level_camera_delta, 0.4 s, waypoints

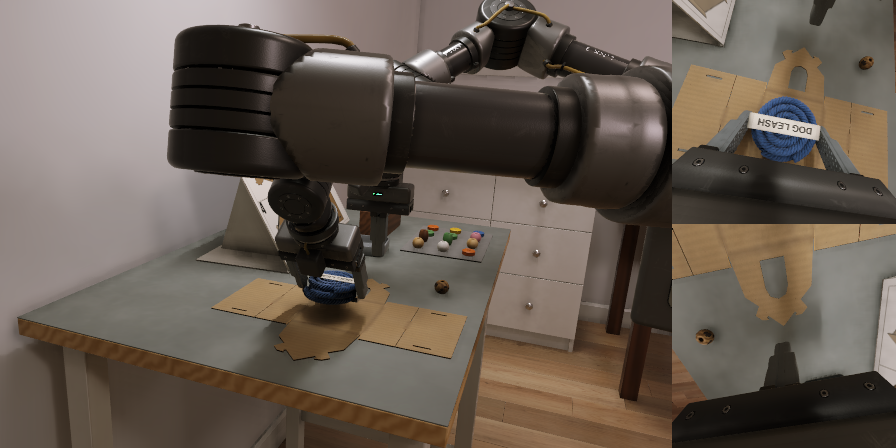R 88 291 953, 2 100 3, -95 1 30, 0. L 5 299 785, 20 82 53, 93 0 -36, 87. Camera 346, 1 25 97, 100 -4 0

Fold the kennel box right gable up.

R496528499502506500500 L513517495500500500495
